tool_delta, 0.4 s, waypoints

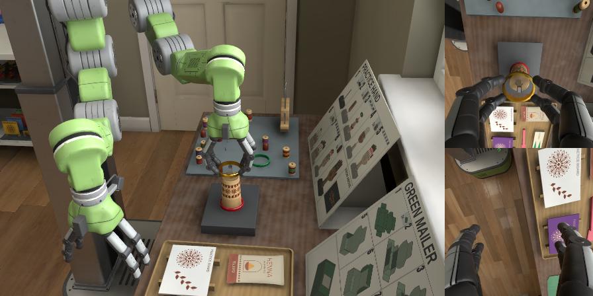R -250 636 638, 0 100 1, 94 1 -33, 126, tips 18 -74 147, 18 74 147, -18 74 147, -18 -74 147. L -12 625 914, 0 100 1, 99 0 -13, 45, tips 19 30 146, 18 -31 146, -18 -30 146, -18 30 146. Base. Camera 771, -2 53 85, 100 5 0

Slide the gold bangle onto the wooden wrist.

R500500500i500500500m500500500 L499501528500499500485t500491498i500512497m500512497r500490498
